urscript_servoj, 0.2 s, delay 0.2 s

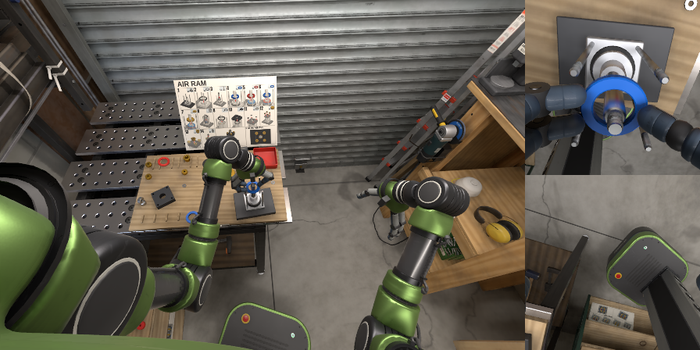R joints 8 5 120 31 -97 139, 500 -224 181, 0 0 -100, -71 -70 0, 126, tips 0 -75 146, 12 74 147, -12 74 147. L joints 3 4 115 36 -97 125, 502 179 145, 2 0 -100, 46 -89 1, 35, tips 0 26 129, 12 -26 131, -12 -27 131. Torso joints 816. Base. Camera 101 21 859, 53 16 -83, 29 -96 0
servoj([0.1440, 0.0878, 2.1018, 0.5440, -1.6997, 2.4252]) # right
rq_move(0) # right
set_thumb([0.000, -0.075, 0.146]) # right
set_index([0.012, 0.074, 0.147]) # right
set_middle([-0.012, 0.074, 0.147]) # right
servoj([0.0554, 0.0711, 2.0021, 0.6343, -1.6892, 2.1862]) # left
rq_move(184) # left
set_thumb([0.000, 0.026, 0.129]) # left
set_index([0.012, -0.026, 0.131]) # left
set_middle([-0.012, -0.027, 0.131]) # left
set_torso([0.816])
set_base([0.000, 0.000, 0.0000])

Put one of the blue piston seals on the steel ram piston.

servoj([0.0549, 0.0233, 1.8924, 0.6291, -1.5592, 2.0924]) # left
rq_move(214) # left
set_thumb([0.000, 0.013, 0.123]) # left
set_index([0.012, -0.015, 0.127]) # left
set_middle([-0.012, -0.016, 0.127]) # left
set_base([0.000, 0.000, 0.0001])
